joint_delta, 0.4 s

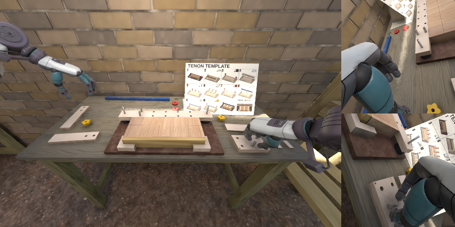R joints 108 81 -73 137 58 -56 15, 621 -286 54, 29 -21 -93, 73 68 7, 10, tips 22 36 153, 23 80 155, 9 54 92. L joints 107 78 -52 90 111 -82 -42, 691 529 175, 0 0 -100, -57 82 0, 68, tips 21 -14 153, 29 -102 155, 6 -102 155. Torso joints 285. Camera 263 13 428, 79 12 -60, 15 -99 0

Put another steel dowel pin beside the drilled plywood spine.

R496500498500493503503496t500503500i500497500m500500500 L500500500500500500500499t500501500m500500500
